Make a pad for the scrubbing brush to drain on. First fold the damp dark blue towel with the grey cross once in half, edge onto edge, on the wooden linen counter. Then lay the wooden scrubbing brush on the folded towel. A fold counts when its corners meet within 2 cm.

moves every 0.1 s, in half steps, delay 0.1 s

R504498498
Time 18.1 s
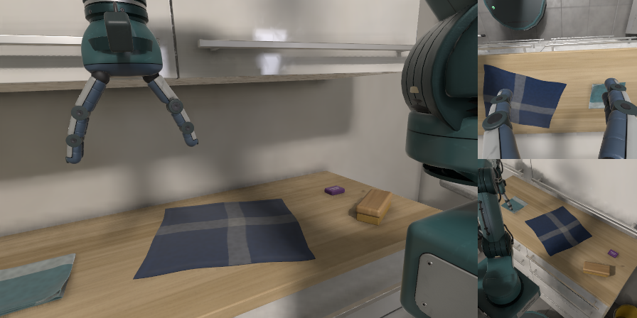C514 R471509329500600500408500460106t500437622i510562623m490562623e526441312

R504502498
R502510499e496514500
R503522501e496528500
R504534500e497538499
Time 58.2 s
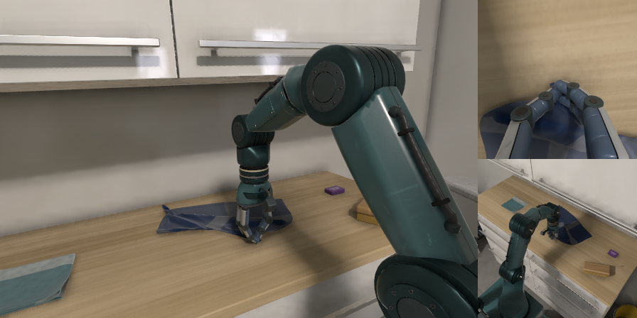C514 R507570384497600502404498473000t500497623i510503624m490507624e536496335

R513468522508564512500
R511478517504544509500
R505492506502516504500
hold
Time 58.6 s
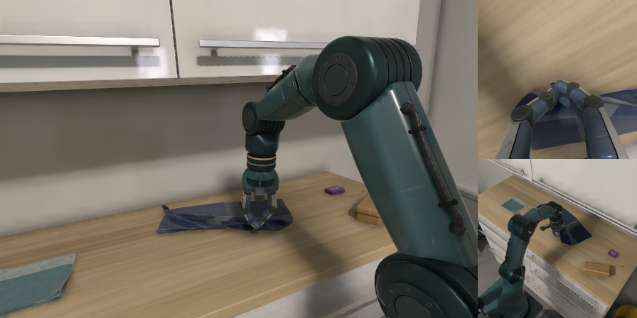C514 R508565388492599508401491508000t500497623i510503624m490507624e538495334

hold
hold
R510488515504534507500
R515478530505570515500
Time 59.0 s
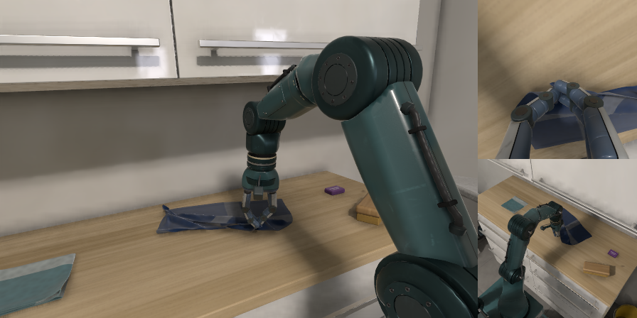C514 R508565388492599509401491511000t500497623i510503624m490507624e539494333

R518478536503584523500
R517484534497584526500
R517490534495584527500
R517492534496584529500e506506504
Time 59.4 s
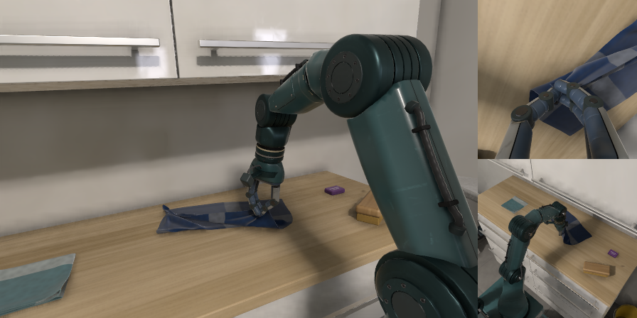C514 R511561396483597516428477566000t500497623i510503624m490507624e541494335

R518494536496584529500
R518494536495584527500
R518496536495584527500
R518498536496584529500
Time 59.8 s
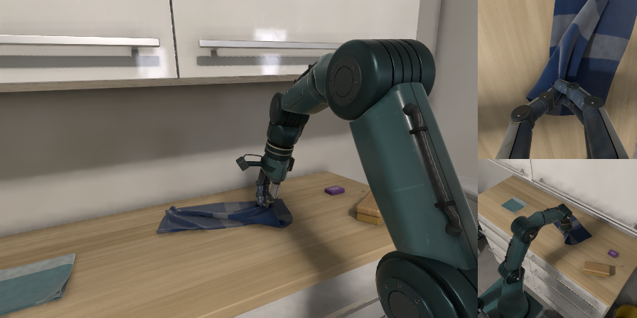C514 R514560405477594526486471595000t500497623i510503624m490507624e543495336

R516498537492582529500
R517498539486580529500
R517500539482580531500
R517500539483580533500
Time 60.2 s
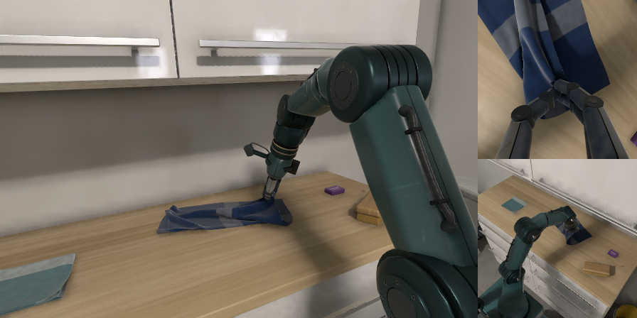C514 R517560413476591532549483586000t500497623i510503624m490507624e544497341

R519500538483580533500
R519502538483580533500
R515504535483578533500
R514506533482576531500
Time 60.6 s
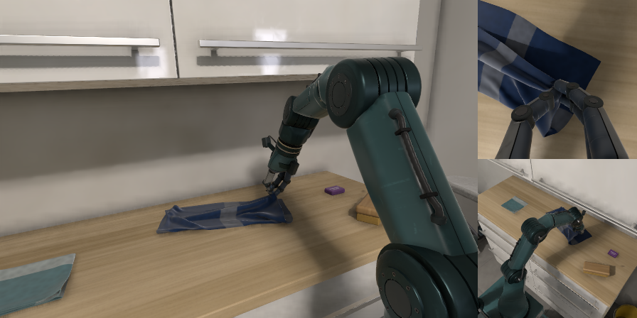C514 R520561422474590535590509543000t500498623i510503624m490507624e545500346

R516510532481572529500
R517514534483568529500
R515516535483568529500
R514518533482566527500
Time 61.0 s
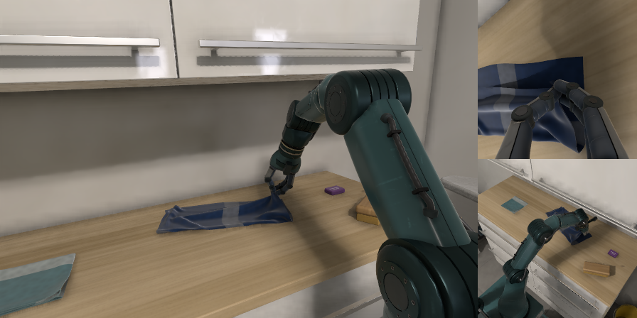C514 R523564429474589537594532490000t500498623i510503624m490507624e547504353

R513518527483556524500
R512514521487544520500
R509510513491532513500
R506506508496520509500
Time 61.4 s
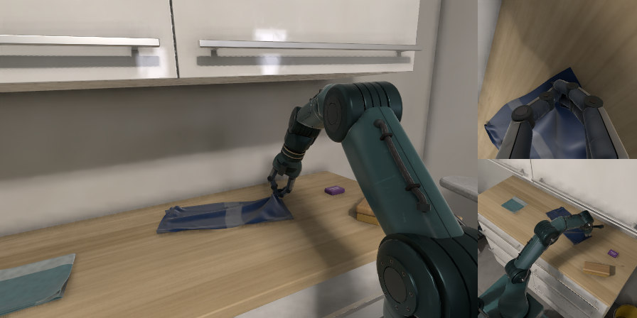C514 R525567435473589537577543452000t500498623i510503624m490507624e548507358

hold
R503498501
R504498500500500500500e496510502
hold
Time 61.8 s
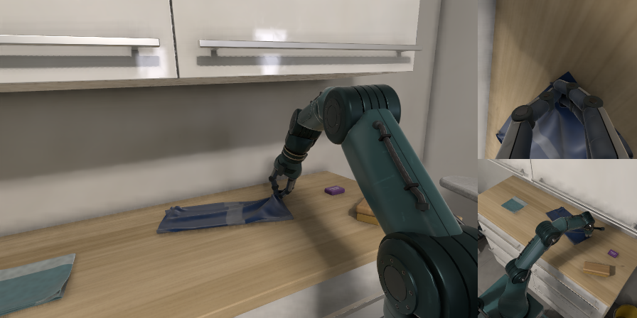C514 R525568436473589537573544447000t500498623i510503624m490507624e548508358

hold
R502498499
hold
R502498499500502500500
R504498498498506501500
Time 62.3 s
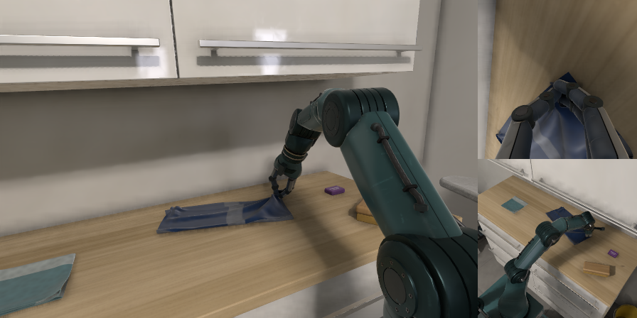C514 R525568436474589537572544446000t500498623i510503624m490507624e548508358

R504500498496514502500
R504502500490526503500
R504504500487536504500
R504506500485542505500
